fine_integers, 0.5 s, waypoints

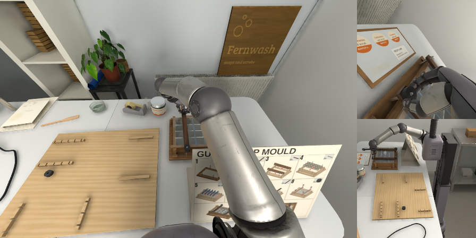R 583 -82 102, 0 -1 -100, -1 -100 1, 19, tips 13 22 104, 20 55 105, 5 53 105, -8 36 47. Base. Head -6 49. Camera 128 -8 563, 66 -6 -75, -10 -100 0
58325,-8228,10160,31365,-155,-62,1912,1339,2240,10420,1972,5489,10542,544,5336,10515,-817,3584,4692,0,0,0,-983,8500

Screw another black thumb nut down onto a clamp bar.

58386,-8233,10099,30326,8052,-57,3526,1337,1312,10434,1980,6530,10558,541,6477,10540,-817,3484,4992,43,-21,1,-983,8492
